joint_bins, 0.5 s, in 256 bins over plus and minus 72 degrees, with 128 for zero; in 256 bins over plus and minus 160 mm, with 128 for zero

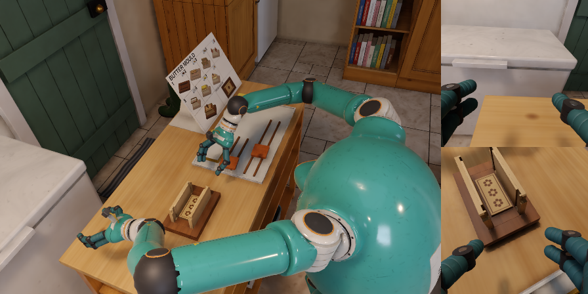R joints 73 48 -52 102 -99 64 -103, 510 -14 939, 19 56 -80, 97 -25 5, 70, tips 0 -44 146, 12 43 147, -12 42 147. L joints 110 81 -125 109 -1 -47 -143, 638 396 989, 92 16 -35, 17 -99 0, 86, tips 0 52 145, 12 -51 147, -12 -51 147. Torso joints 464. Base. Camera -61 648 1855, 44 -57 -69, -83 -56 -7

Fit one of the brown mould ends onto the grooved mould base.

102 160 138 171 91 124 190 163 128 128 128 128 128 128 128 128 128 128 128 128 128 128 128 128 174 128 128 128 128 128 128 128 128 128 128 128 128 128
